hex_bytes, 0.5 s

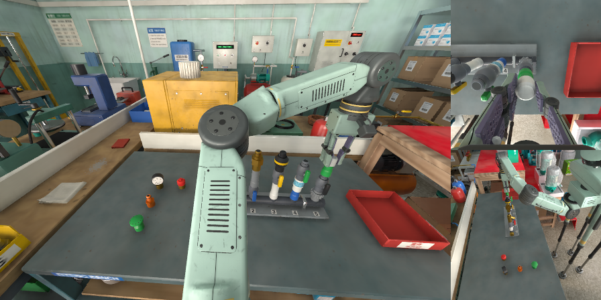R 328 291 408, 1 100 0, 100 -1 -7, 27. Base. Camera 518, 0 54 84, 100 0 0

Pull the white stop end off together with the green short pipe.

7FE80D7AA800800800DC5800800800
